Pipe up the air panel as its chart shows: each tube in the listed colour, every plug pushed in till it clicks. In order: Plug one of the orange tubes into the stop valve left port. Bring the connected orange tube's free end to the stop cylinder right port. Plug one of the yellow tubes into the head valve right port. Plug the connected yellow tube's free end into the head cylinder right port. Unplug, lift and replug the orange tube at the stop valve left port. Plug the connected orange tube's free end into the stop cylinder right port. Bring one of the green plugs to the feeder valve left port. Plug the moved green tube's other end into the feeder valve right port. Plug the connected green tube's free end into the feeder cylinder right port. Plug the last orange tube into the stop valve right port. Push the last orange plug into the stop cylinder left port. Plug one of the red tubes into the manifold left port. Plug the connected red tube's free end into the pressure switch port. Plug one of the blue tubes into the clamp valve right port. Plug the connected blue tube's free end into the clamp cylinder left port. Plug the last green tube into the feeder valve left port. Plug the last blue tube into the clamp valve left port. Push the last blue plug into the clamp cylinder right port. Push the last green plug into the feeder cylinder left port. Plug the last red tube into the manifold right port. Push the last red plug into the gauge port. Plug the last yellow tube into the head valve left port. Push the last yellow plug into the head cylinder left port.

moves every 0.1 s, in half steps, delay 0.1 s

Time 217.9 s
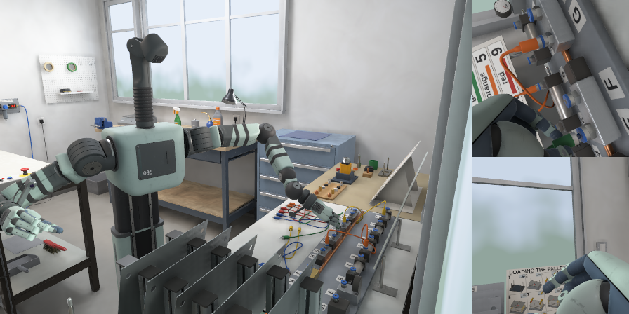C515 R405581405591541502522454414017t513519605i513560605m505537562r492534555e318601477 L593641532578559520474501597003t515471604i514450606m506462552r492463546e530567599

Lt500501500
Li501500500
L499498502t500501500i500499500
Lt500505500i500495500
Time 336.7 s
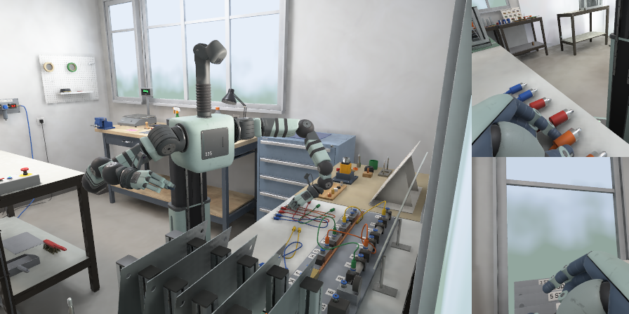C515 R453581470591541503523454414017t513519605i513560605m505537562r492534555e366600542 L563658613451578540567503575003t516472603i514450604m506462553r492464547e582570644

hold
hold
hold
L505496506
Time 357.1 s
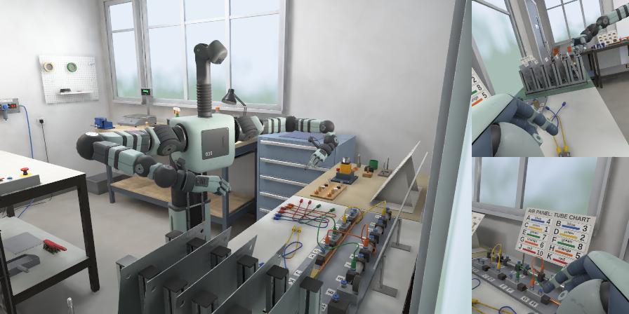C515 R490601507543567560590471467017t513519605i513560605m505537562r492534555e386554509 L579605605435573479505532595017t513482605i513440605m506463562r492466555e566573684

R546556542497464513500 L512446497488464509500
R544560541497464513500 L514446495488464509500
R540560540497466513500 L514446495486464509500
R538562539497466513500 L515448494486464509500
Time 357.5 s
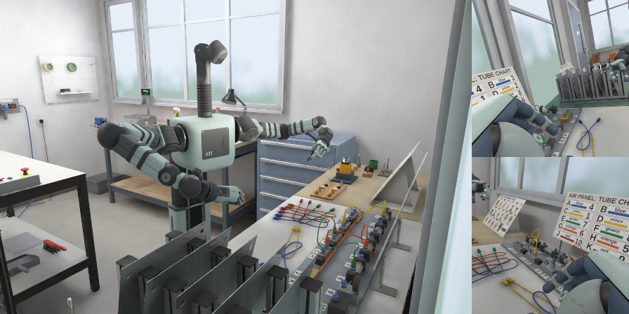C515 R498612515521571567597479491017t513519605i513560605m505537562r492534555e404550502 L582595604438567459481538590017t513481605i513440605m506463562r492466555e560583689

R538564536497466513500 L515450494488464509500
R538566536497466513500 L517450491488466509500
R538564536496466512500 L520452487488466509500
R535560534496466512500 L525460484488464509500e484518505
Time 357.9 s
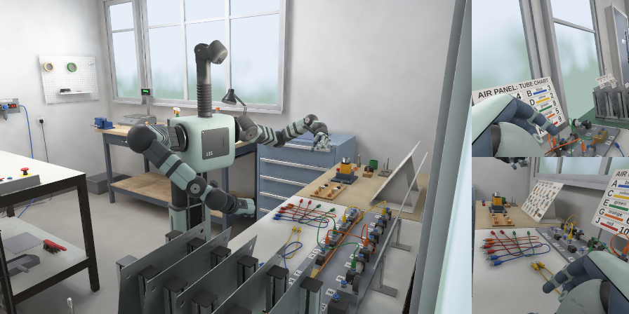C515 R506627523496573568598490517017t513519605i513560605m505537562r492534555e428553498 L587583601448558438456544578017t513481605i513440605m506463562r492466555e555593690

R529552532497472510500 L532468481488464509500e485510506
R515532519498484506500 L536484480488464509500e490516500
L535502477487464507500e488526496
R496500499500500500500 L530518477487464507500e480524503
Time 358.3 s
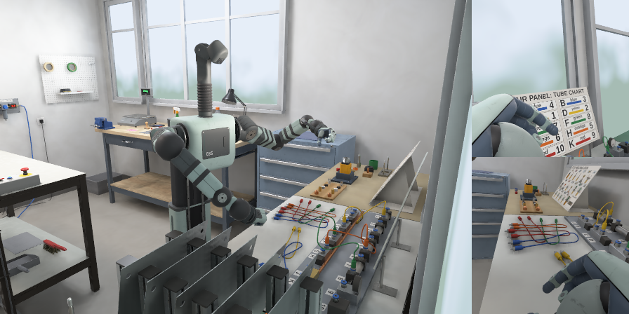C515 R512638529477573564593497537017t513519605i513560605m505537562r492534555e446559499 L595577597463549421434545559017t513481605i513440605m506463562r492466555e552596690

L525526481490468507500e478518506
L514520491494480505500
hold
L500500500
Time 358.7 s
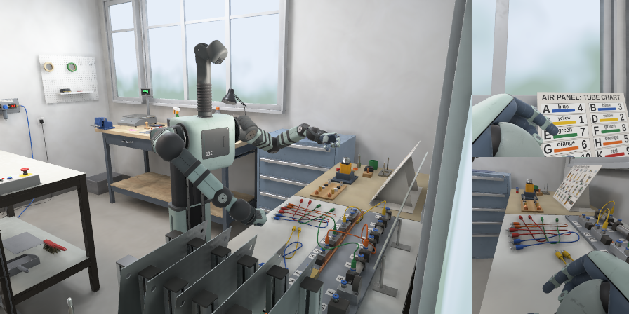C515 R512638529476573564593497537017t513519605i513560605m505537562r492534555e446559499 L601581592479542411420545540017t513481605i513440605m506463562r492466555e548601691

hold
hold
hold
R496498499 L493498500
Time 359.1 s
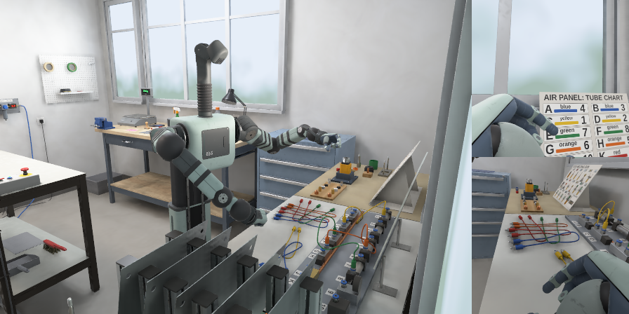C515 R512638529476573564593498537017t513519605i513560605m505537562r492534555e446559499 L602581592480541411420545539017t513481605i513440605m506463562r492466555e548601691

R492500497 L493498500
hold
hold
hold
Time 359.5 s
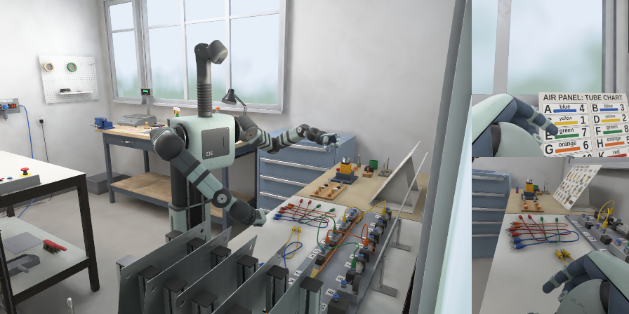C515 R511638528477573564593497537017t513519605i513560605m505537562r492534555e446559499 L601581592480541411420545539017t513481605i513440605m506463562r492466555e548601691

hold
hold
B500501502
B499507513
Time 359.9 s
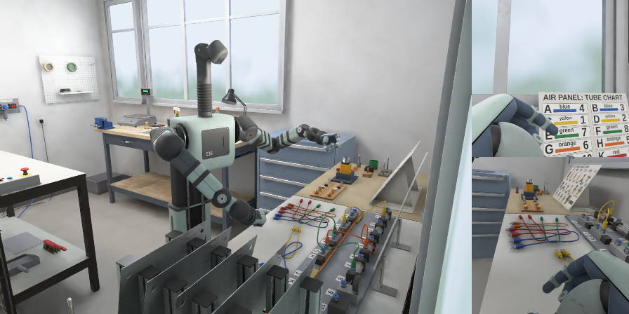C515 R511638528476573564593497537017t513519605i513560605m505537562r492534555e446559499 L601581592480541411420545539017t513481605i513440605m506463562r492466555e548601691

L497498500 B497516530
B494525546
B493531557
B492533561
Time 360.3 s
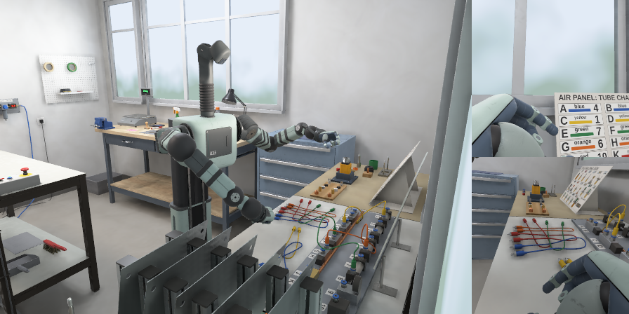C515 R522638537472573562590497544017t513519605i513560605m505537562r492534555e460559504 L606581608487542410417545533017t513481605i513440605m506463562r492466555e545601703

B493531558
B494526549
B496517533
B498508516
